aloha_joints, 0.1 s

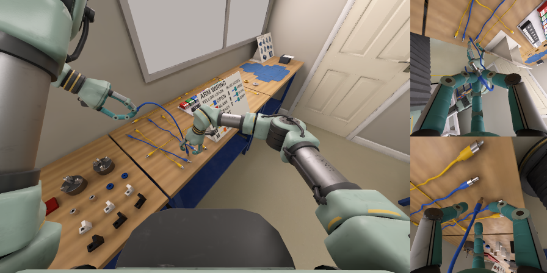R joints 77 9 -91 75 -120 76 54, 556 81 71, 9 33 -94, -99 15 -4, 45, tips 0 -31 146, 26 15 147, -27 15 147. L joints 132 -8 130 100 42 107 -85, 516 264 329, 23 -60 -77, 93 37 0, 7, tips 0 15 146, 6 -8 143, -5 -8 143. Torso joints 438. Base. Head 0 46. Camera 108 1 624, 69 0 -72, 0 -100 0
[2.297, -0.134, 2.272, 1.741, 0.725, 1.872, -1.487, 0.05, 0.000, 0.015, 0.146, 0.006, -0.008, 0.143, -0.005, -0.008, 0.143, 1.349, 0.149, -1.591, 1.316, -2.099, 1.318, 0.945, 0.32, 0.000, -0.031, 0.146, 0.026, 0.015, 0.147, -0.027, 0.015, 0.147, 0.438, 0.000, 0.000, 0.000, 0.001, 0.800]

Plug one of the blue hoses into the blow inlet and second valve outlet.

[2.298, -0.134, 2.273, 1.742, 0.725, 1.872, -1.488, 0.05, 0.000, -0.007, 0.133, -0.011, 0.007, 0.128, 0.012, 0.007, 0.128, 1.311, 0.087, -1.608, 1.213, -2.102, 1.297, 0.922, 0.28, 0.000, -0.028, 0.146, 0.022, 0.013, 0.147, -0.023, 0.013, 0.147, 0.438, 0.000, 0.000, 0.000, 0.002, 0.800]
